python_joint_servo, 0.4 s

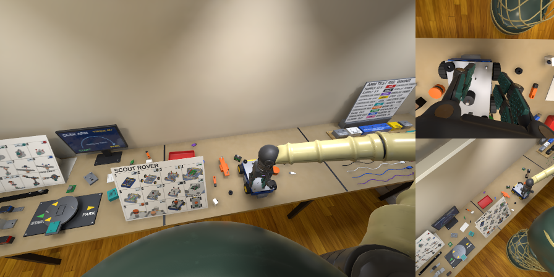R joints 92 71 54 130 66 64 82, 482 -334 901, 1 -1 -100, 28 96 -1, 50. Torso joints 825. Base. Camera 129 -15 1672, 66 -12 -74, -18 -98 0
arm.servo_j([1.603, 1.234, 0.936, 2.276, 1.145, 1.120, 1.427])
arm.gripper.move(0.050)
torso.move(0.825)
base.move(0.000, 0.000, 0.000)

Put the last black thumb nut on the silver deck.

arm.servo_j([1.538, 0.986, 0.951, 2.234, 1.116, 1.090, 1.210])
